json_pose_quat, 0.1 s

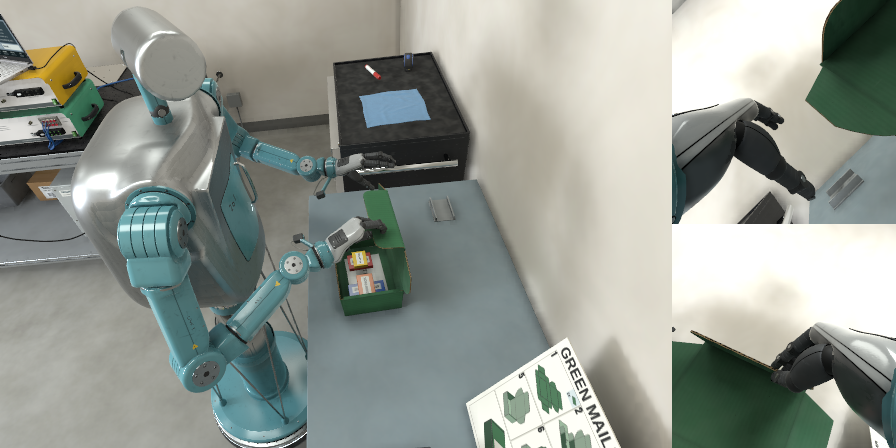R 442 -54 238, 75 43 -50, 56 0 83, 1, tips 15 38 124, 23 51 126, 4 56 126. L 491 237 168, 85 -11 -52, -50 18 -85, 96, tips 15 12 123, 21 -106 124, 4 -106 126. Base. Camera 366 -775 988, -2 71 -70, 99 -7 -9
{"right": {"position": [0.442, -0.054, 0.238], "rotation": [0.188, 0.537, 0.681, 0.462], "gripper": 0.001, "thumb": [0.015, 0.038, 0.124], "index": [0.023, 0.051, 0.126], "middle": [0.004, 0.056, 0.126]}, "left": {"position": [0.491, 0.237, 0.168], "rotation": [0.342, -0.537, 0.687, -0.350], "gripper": 0.096, "thumb": [0.015, 0.012, 0.123], "index": [0.021, -0.106, 0.124], "middle": [0.004, -0.106, 0.126]}, "base": [0.000, 0.000, 0.000]}

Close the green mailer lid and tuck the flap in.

{"right": {"position": [0.445, -0.053, 0.238], "rotation": [0.175, 0.546, 0.686, 0.448], "gripper": 0.000, "thumb": [0.017, 0.047, 0.121], "index": [0.021, 0.045, 0.124], "middle": [0.004, 0.051, 0.123]}, "left": {"position": [0.493, 0.232, 0.162], "index": [0.021, -0.106, 0.125]}}
